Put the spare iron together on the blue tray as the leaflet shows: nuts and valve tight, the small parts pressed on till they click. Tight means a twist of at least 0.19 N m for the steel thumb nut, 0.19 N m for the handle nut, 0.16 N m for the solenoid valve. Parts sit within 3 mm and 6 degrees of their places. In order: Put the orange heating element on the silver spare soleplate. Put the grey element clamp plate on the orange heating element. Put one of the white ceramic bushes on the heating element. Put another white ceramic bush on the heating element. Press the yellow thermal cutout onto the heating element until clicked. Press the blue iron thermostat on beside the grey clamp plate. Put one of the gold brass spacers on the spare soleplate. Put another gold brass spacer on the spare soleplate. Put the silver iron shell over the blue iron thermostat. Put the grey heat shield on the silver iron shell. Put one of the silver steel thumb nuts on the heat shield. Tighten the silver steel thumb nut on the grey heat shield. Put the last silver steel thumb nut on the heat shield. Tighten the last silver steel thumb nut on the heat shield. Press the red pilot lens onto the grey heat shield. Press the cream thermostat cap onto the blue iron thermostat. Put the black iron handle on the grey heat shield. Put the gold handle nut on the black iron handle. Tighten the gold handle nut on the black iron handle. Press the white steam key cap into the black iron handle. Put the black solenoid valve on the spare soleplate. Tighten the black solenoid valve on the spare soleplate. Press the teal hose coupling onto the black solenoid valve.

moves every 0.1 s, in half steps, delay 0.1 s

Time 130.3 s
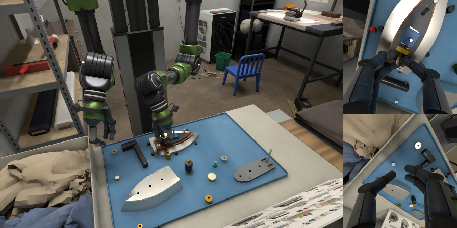C536 R439615370502600500528499596018t500483645i512519646m488518646e417600458 L484642396495599510567510427009t500514645i512483646m488494644e515599479

Rt500501500i500499500m500499500 L502490502t500501500i500502500m500493502
Rt500498501i500499501m500500501 L502468500t500502500m500493502
L504440500500498500500m500495502
L512412501498496500500
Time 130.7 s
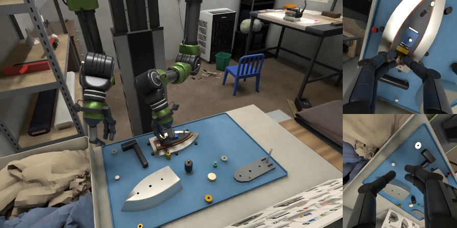C536 R439615370502600500528499596018t500482646i512518647m488517647e417600458 L485636396495599510567510427013t500516645i512485646m488486646e514599479

R504502496500504500500 L531400507496492498500t500501501
R514508479500512500500 L561406516496490498500m500499500
R526518456500526500500 L588426522496490498500m500499500
R539530431502542500500 L610450528498490498500
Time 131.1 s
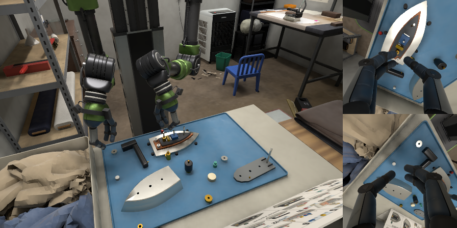C536 R442617365502600500537499593018t500482646i512517647m488517647e418600454 L496620398496600507572508431015t500517646i512485646m488485647e516599479

R548538412502556498500 L620468531496490498500
R557540403502564498500 L622476529496490496500
R558540399500568498500 L622480529496490496500
R558540399500568500500 L622478529496490496500
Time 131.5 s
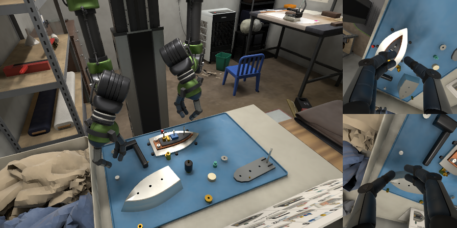C536 R450624350503600501565497576018t500482646i512517647m488517647e427598436 L515616402496600505575506434015t500517646i512485646m488485647e520600486

R554542399500568498500 L622478531496490496500
R553548401500568498500 L620480529496490496500
R553554401500568498500 L618482531496490496500
R553556401500568498500 L619484533496488496500
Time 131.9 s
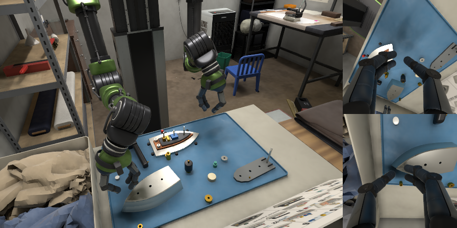C536 R461634330504600501592496538018t500482646i512517647m488517647e437590415 L539612408498600502580503440015t500517646i512485646m488485647e522600492

R551552404500564498500 L619486533494490497500
R544544418500556498500 L618492531494490497500
R534534439500540498500 L604502528496492496500
R519522466500524500500 L574516521498494496500
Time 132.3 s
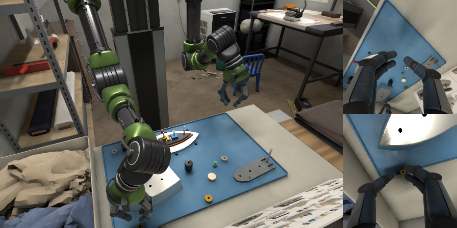C536 R469641316505600500599495510018t500482646i512517647m488517647e446574395 L557611413498600499583501444015t500517646i512485646m488485647e521600494

R507512485 L543524512
hold
L504508502
hold
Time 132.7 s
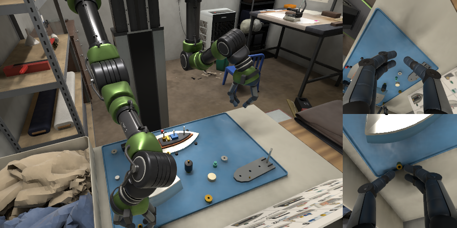C536 R470643314505600500600495505018t500482646i512517647m488517647e448570391 L562615414499600499583500445015t500517646i512485646m488485647e521600496

R500500502
hold
hold
hold
hold
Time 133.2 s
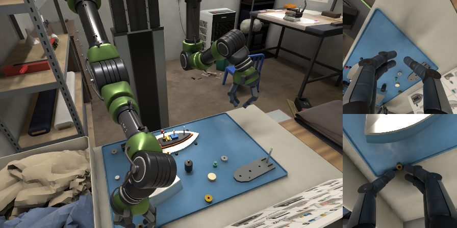C536 R470643314505600500600495505018t500482646i512517647m488517647e448570391 L562615414500600499584500445015t500517646i512485646m488485647e521600496

L498498502
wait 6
R497506506
R495516508
R495522508
R496522504
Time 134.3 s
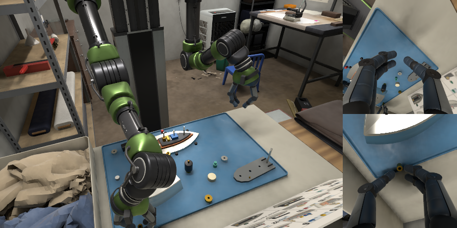C536 R469646315505600500600495505018t500482646i512517647m488517647e448570392 L562615414500600499584500445015t500517646i512485646m488485647e521600496

R498516502
R498512502
hold
hold
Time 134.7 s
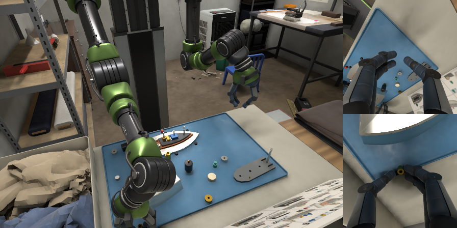C536 R469648315505600500600495505018t500482646i512517647m488517647e448569391 L562615414500600499584500445015t500517646i512485646m488485647e521600496

hold
R500498502t500505500i500495500m500495500
Rm500494500
Rt500506500i500494500m500494500
Rt500506500i500494500m500493500
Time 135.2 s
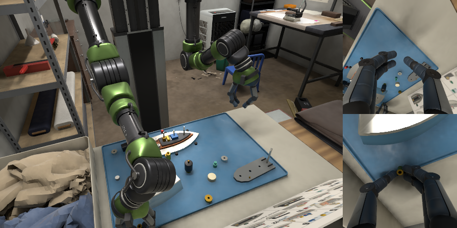C536 R469648315505600500600495505010t500486646i512513647m488512647e448569391 L562615414500600499584500445015t500517646i512485646m488485647e521600496

Rt500501500i500499500m500494500
Rm500493499
Rt500505498i500494498m500497498
Rt500510496i500491497m500496497
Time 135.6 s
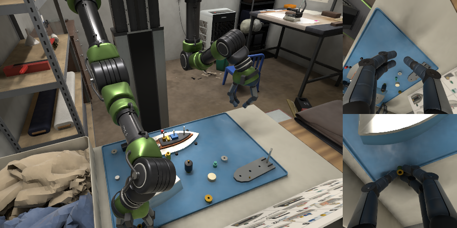C536 R469648314505600500600495505005t500487646i512513648m488506647e448569391 L562615414500600499584500445015t500517646i512485646m488485647e521600496

hold
Rt500507497i500491496
Ri500489496
hold
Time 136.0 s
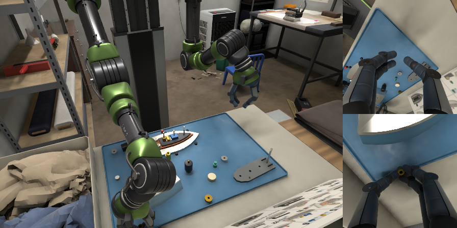C536 R469648314505600500600495505001t500491645i512513648m488505645e448569391 L562615414500600499584500445015t500517646i512485646m488485647e521600496

R498498504500498500500
hold
hold
R498480504t500508497i500487495m500497499
R499460506500498500500t500509496i500486494
